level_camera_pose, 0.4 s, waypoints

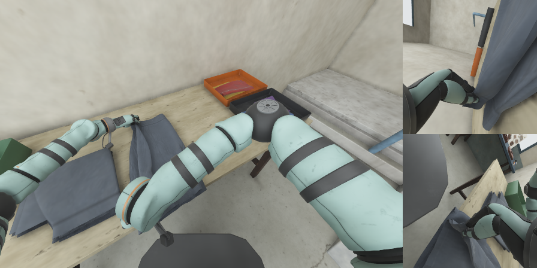R -163 460 74, 13 94 32, -92 24 -33, 0, tips 11 34 105, 17 44 105, 5 42 107. L -316 473 471, 14 75 65, -81 46 -35, 0, tips 13 -32 106, 19 -43 106, 3 -40 107. Base. Head 0 40. Camera 1320, 0 77 64, 100 0 0
R459615269513594532408524467000t500500500i500500500m500500500 L421618368514575565419546465000t500500500i500500500m500500500 B500500500 E500500

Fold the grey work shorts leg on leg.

R454621266515593533409526469001t504525488i499485493m499488493 L419622366517574565420549466000t501484494i498509497m501507496 B500501500
